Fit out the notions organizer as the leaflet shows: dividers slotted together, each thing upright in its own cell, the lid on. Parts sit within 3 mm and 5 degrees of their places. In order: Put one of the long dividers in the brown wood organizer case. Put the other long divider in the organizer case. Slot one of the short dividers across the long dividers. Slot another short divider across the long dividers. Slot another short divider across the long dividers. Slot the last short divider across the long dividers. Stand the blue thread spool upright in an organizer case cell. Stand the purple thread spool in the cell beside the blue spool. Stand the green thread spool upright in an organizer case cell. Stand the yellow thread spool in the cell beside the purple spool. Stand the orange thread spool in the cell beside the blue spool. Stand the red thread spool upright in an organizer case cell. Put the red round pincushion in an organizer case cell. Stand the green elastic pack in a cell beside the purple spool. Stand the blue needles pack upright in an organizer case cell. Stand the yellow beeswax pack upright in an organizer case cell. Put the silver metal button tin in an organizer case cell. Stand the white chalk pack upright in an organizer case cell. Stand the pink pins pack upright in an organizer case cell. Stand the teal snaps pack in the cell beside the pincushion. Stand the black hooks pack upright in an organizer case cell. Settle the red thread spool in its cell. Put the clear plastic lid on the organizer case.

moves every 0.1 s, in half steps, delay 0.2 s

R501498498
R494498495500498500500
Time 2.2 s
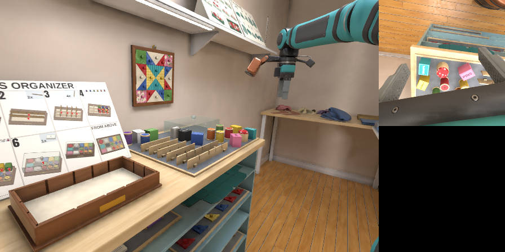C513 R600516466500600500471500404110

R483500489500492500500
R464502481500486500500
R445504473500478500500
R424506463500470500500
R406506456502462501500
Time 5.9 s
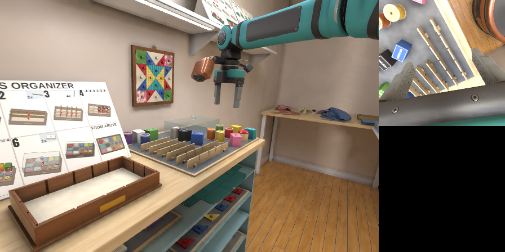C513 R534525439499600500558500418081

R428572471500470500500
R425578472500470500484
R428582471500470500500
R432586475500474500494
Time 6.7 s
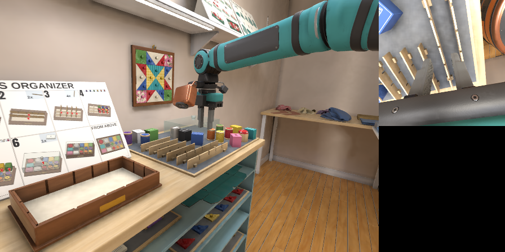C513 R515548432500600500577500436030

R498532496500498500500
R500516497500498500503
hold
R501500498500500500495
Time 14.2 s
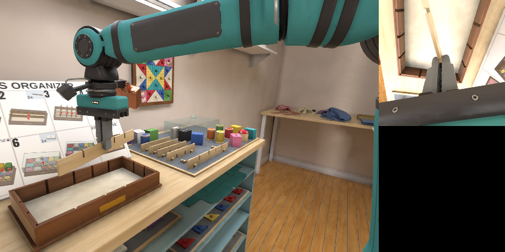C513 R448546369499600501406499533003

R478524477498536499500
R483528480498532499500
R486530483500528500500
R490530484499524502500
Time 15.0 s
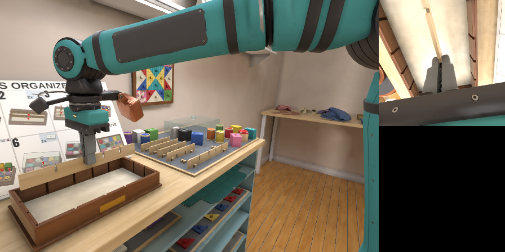C513 R442553363500600500420500560003

R501498498
hold
R501500498
R501508498502502501500
R500518497
R500524497
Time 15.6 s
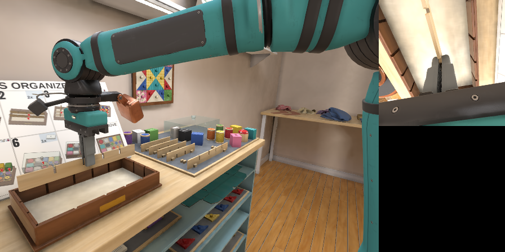C513 R442554363500600500421500561003

R501522498500502500500
R501516498
hold
hold
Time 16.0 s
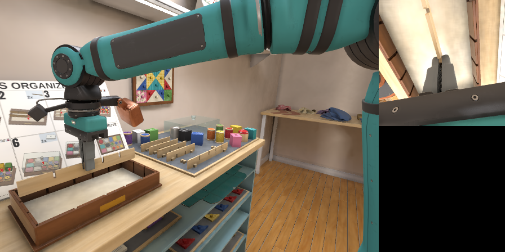C513 R442557363500600501421500562003

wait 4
R502498501
hold
hold
hold
R502498501499500502500
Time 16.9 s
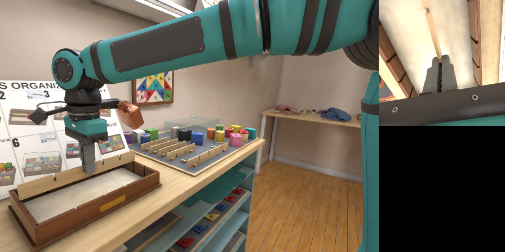C513 R442558363500600501421500562003

hold
R502500501
R503502500
R503504500
hold
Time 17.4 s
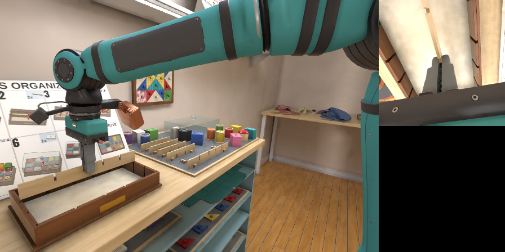C513 R442558363500600500421500562003

R500502500
R500502500
R500502500
R503504500
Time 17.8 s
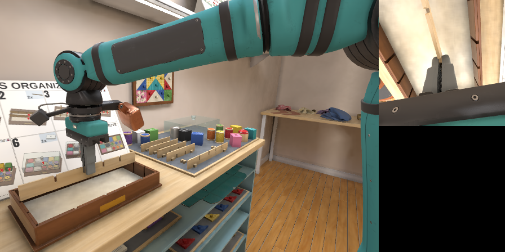C513 R442559363500600500421500562003

R503504500
R503506500
R503508500
R503510500
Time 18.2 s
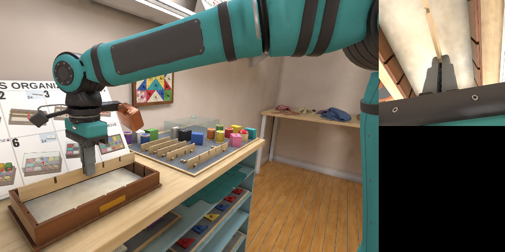C513 R442560363500600500421500562003

R503510500
R503512500
R503514500
R503496500
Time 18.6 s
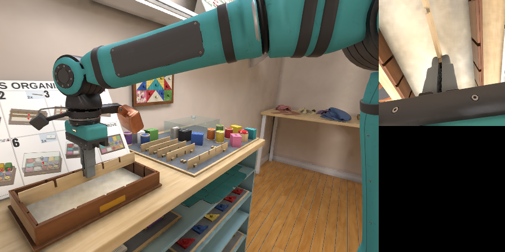C513 R441561363500600500421500562003

hold
hold
hold
hold
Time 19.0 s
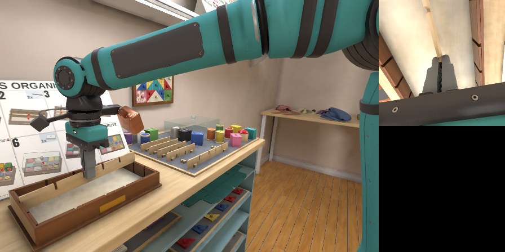C513 R442561363499600500422500562003

hold
R501496498499500502500
R501494498
R501492498497500503500
R501492498496500505500
hold
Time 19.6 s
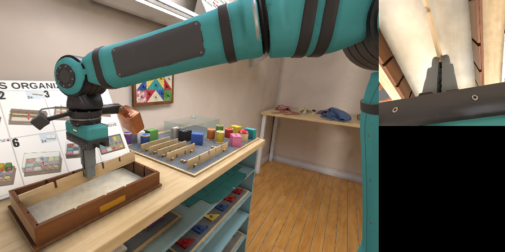C513 R442561363499600499422500562003

R501494498495500503500
hold
hold
hold
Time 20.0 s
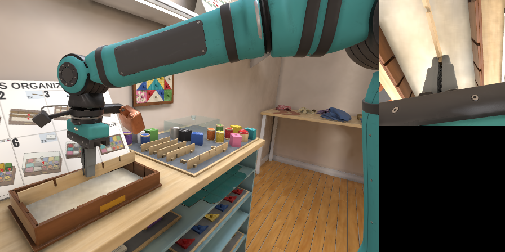C513 R441560363497600497422500562003

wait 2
R502498501499500502500
hold
R503500500
R503500500499500502500
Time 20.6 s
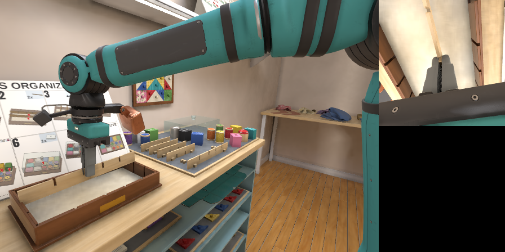C513 R441560363497600496421500562003

R501500498
R501500498499500502500
R501500498497500503500
hold
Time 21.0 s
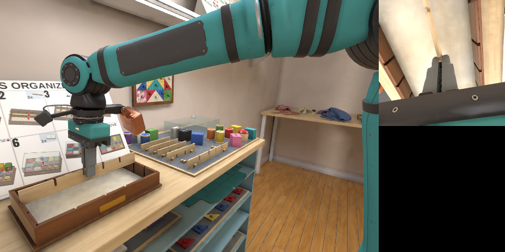C513 R442560363496600496421500562003

R503500500
R503500500499500502500
R501500498499500502500
R501500498
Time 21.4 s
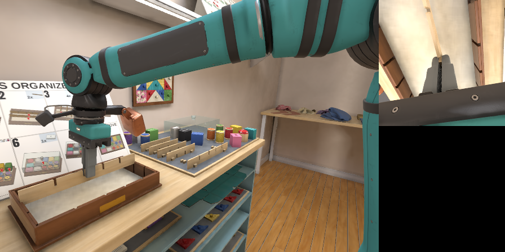C513 R442561363495600495422499562003

R501500498499500502500
R503502500
R502504501
R502506501
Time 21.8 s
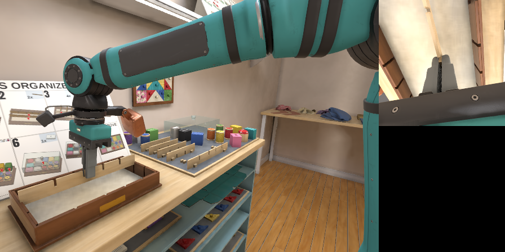C513 R441561363494600494422499562003

R500508500
R501510498
R501498498
hold
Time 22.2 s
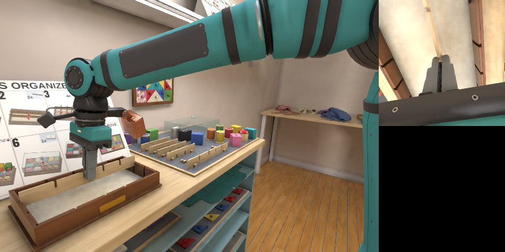C513 R442562363494600494422500562003

hold
hold
hold
hold
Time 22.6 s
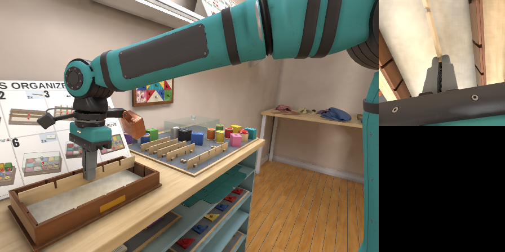C513 R441562363494600494422499562003

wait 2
R501502498
R501504498
R500508500
R502508501
R502508501
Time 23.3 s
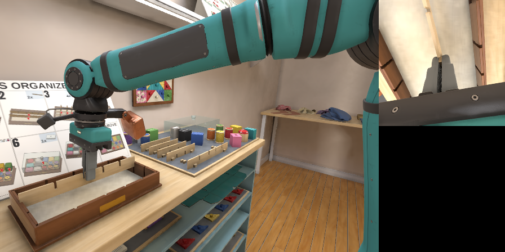C513 R441563363494600494422499562003

R502508501
R501508498
R501508498499500502500
R501508498
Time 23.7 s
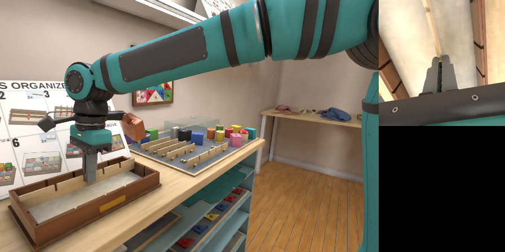C513 R441565363494600494422499562003

R503506500
R502506501
R503506500
R501508498
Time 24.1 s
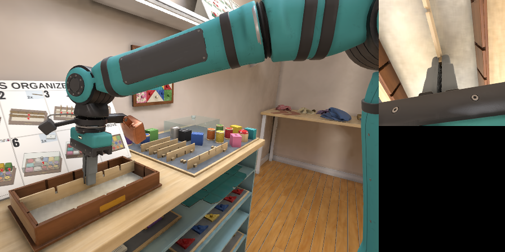C513 R442566363494600493421500562003

R501508498
R501506498
R501504498
R503504500
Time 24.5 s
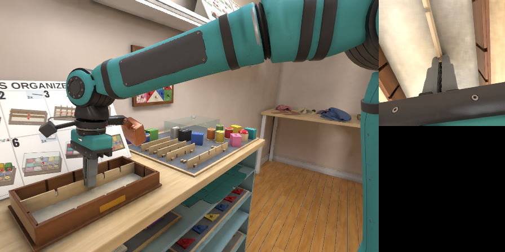C513 R441567363494600493422500562003

hold
hold
R500502500
hold
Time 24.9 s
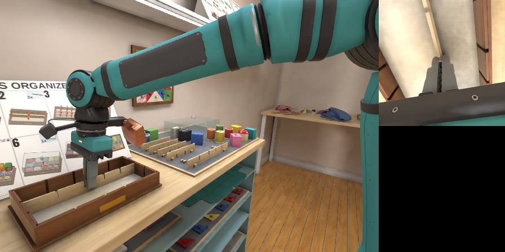C513 R442568363494600493422500562003

R500502500
R500504500
hold
hold
R501502498500500500517
R501500498
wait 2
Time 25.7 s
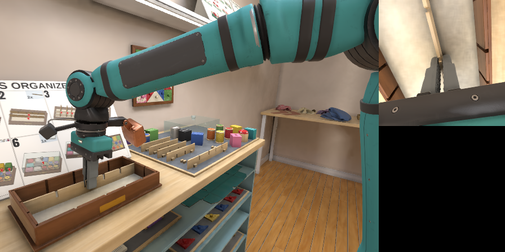C513 R441569363494600493422500562020

hold
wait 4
R503484500
R503468500500500500504
R503444500
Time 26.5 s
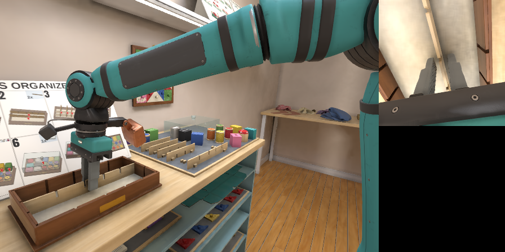C513 R441568363494600493422500562020

R506426502
R524418518501500498500
R549420535
R576440555504500498500
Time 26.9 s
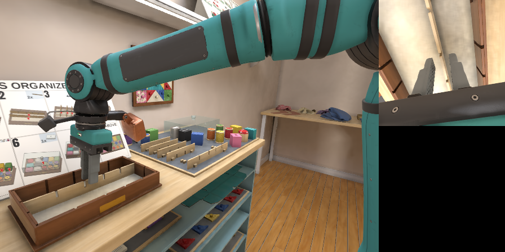C513 R442561363494600493422500562024

R595462571
R606482579504500498503
R610490583
R612494585503500497497
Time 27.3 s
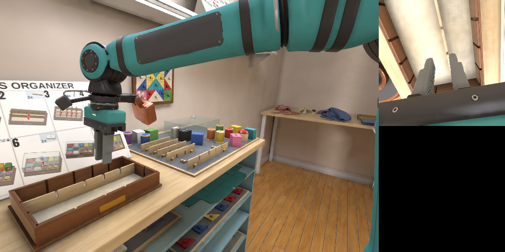C513 R454552372495600495422499562025

R612496585
R612496585
R610496583504500498500
R610496583
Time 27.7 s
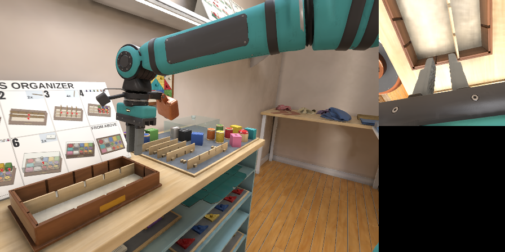C513 R469552383496600495421500562022

R610498583504500498500
R612498585
R612500585504500495500
R610498583
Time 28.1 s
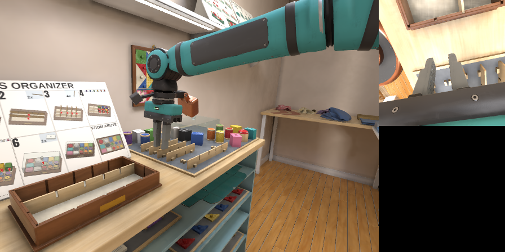C513 R487552397496600496421499562022

R609498582
R604498578504500498500
R599498574504500498500
R593498569
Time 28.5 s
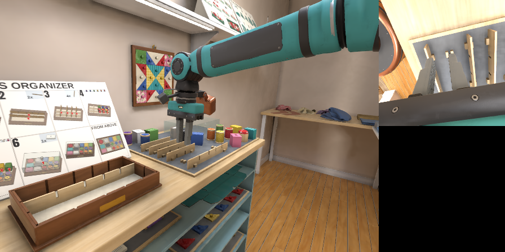C513 R501552408498600497422500562022

R587502564
R575514557503500497500
R563528547503500497503
R544542531
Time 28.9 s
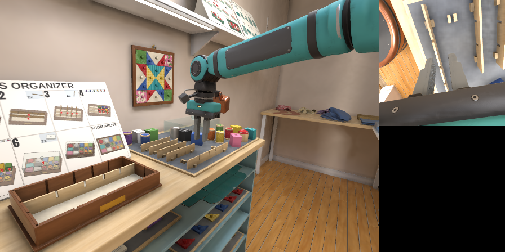C513 R515552418498600498421499562022

R529552519
R516554508504500498496
R507552504504500498495
R503544500
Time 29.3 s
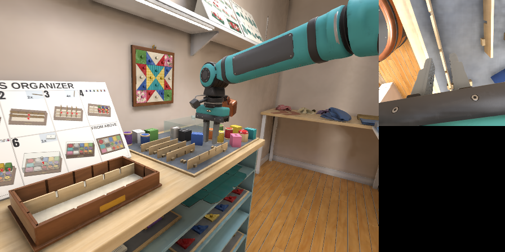C513 R522558423499600499421500562025

R501538498
R501528498
R501522498
hold
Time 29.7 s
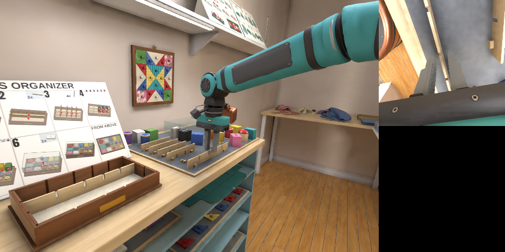C513 R522566424500600500421500562020

hold
hold
hold
hold
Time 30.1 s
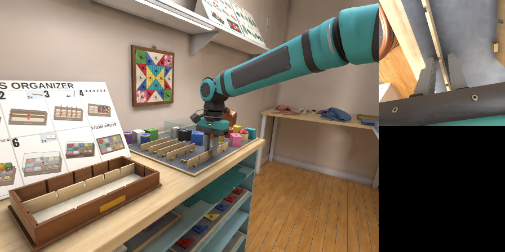C513 R522568424500600501421499562020

hold
R500498497
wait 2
R501500496500500500497
R501502496500500500494
R501506496
R501506496500500500486
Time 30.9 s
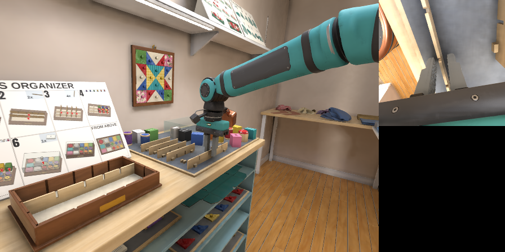C513 R522568424500600500421500562014

hold
hold
hold
R501494496
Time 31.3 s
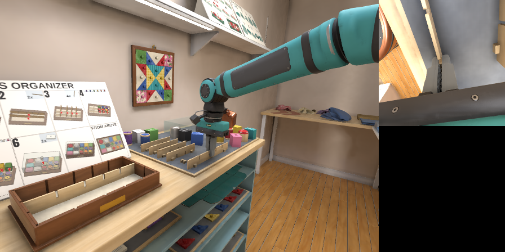C513 R522568424500600501421499562003

R501482498
R501466498
R501448498
R498430493
R490420487
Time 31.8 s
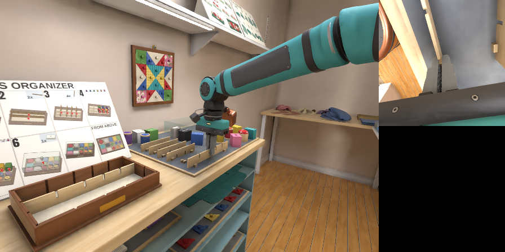C513 R522564424500600500421500562003

R471424469
R450436448
R429458429
R417476416
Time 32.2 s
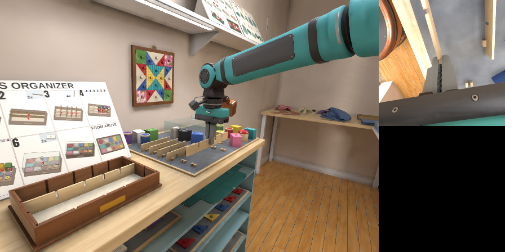C513 R518553419500600501421500562003

R410488408
R407494405
R407496402
R408496404
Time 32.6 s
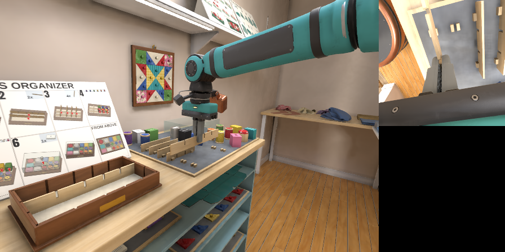C513 R506552408500600501421500562003

R409496406
R410498408
R412498412
R416498413
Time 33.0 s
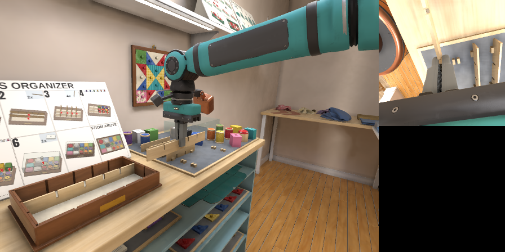C513 R492551395500600501421500562003

R420498418
R423498421
R427498424
R431498430
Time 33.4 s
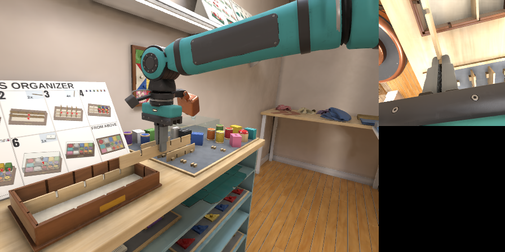C513 R479551382500600501421500562003

R435498434
R439498436
R442498439
R445496441
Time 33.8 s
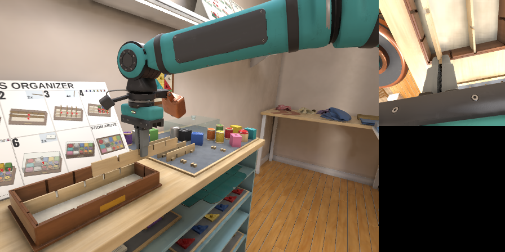C513 R469551372500600501421500562003

R448496444
R451498446
R454500452
R458502457
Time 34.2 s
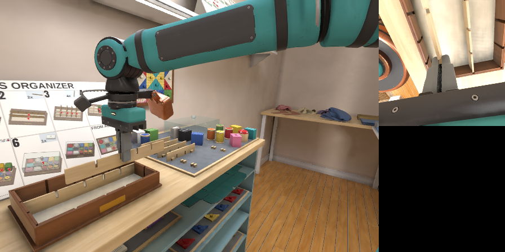C513 R461551364500600501421500562003

R462504461
R467506465
R472512471
R478518477
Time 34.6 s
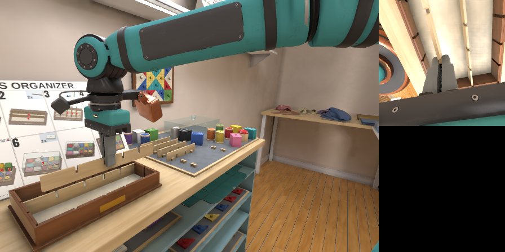C513 R454552357500600501421500562003

R486524486
R494524492
R498522496
R501518498
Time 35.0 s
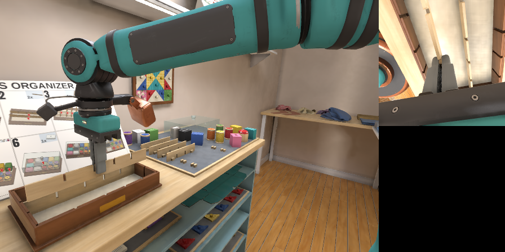C513 R451555355500600500421500562003

R501516498
R503512500
hold
hold
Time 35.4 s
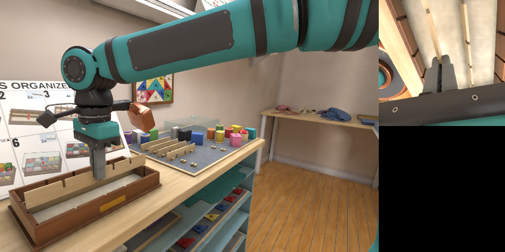C513 R451558355500600500421500562003

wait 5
R502498501
hold
hold
hold
hold
R503500500
hold
hold
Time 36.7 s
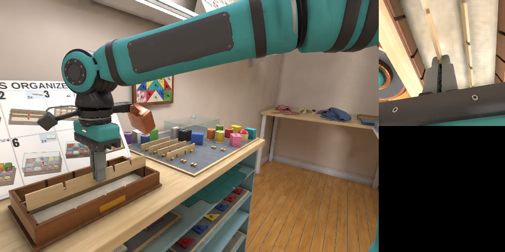C513 R451559355500600500421500562003

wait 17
R501498498
hold
R501500498
hold
hold
R500498500
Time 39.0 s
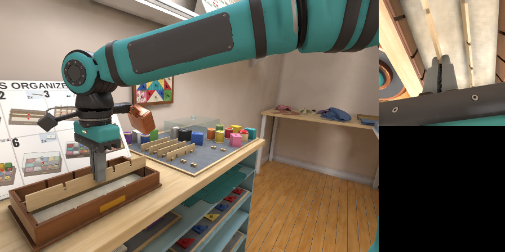C513 R451559355500600500421500562003

hold
hold
hold
hold
R501498498
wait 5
R503500500
hold
R503502500
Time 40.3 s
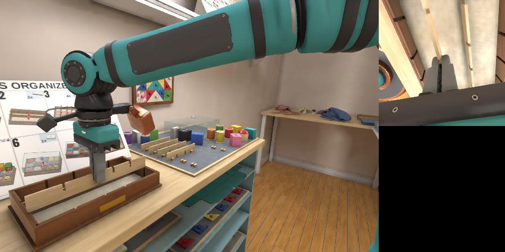C513 R451560355500600500421500562003

R501502498
R501504498
hold
R503502500
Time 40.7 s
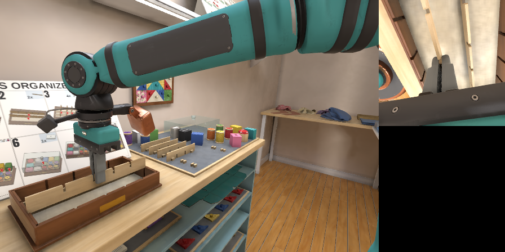C513 R451560355500600500421500562003

hold
hold
hold
hold
R501502498
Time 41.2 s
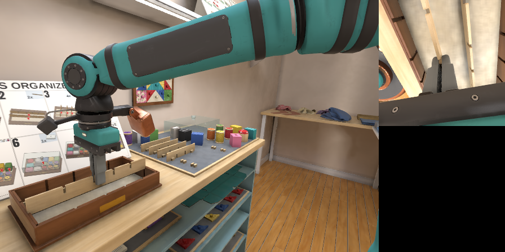C513 R451561355500600500421500562003

R500504500
R500508500
R502508501
R503510500
R503510500
